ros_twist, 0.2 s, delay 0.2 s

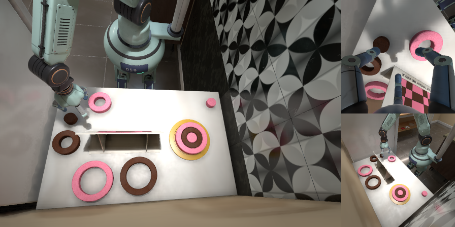R 343 -215 91, 0 1 -100, -16 99 1, 86, tips 0 -52 147, 44 25 147, -43 25 146. Base. Camera 663 33 792, -39 17 -91, 5 98 17

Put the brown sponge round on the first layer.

twist: {linear: {x: 0.037, y: -0.076, z: -0.066}, angular: {x: -0.01, y: 0.01, z: 0.04}}
gripper: {position: 0.075}
thumb: {thumb_x: 0.000, thumb_y: 0.015, thumb_z: 0.000}
index: {index_x: -0.004, index_y: -0.005, index_z: 0.000}
middle: {middle_x: 0.000, middle_y: 0.000, middle_z: 0.000}
cmd_vel: {linear: {x: 0.000, y: 0.000}, angular: {z: 0.00}}
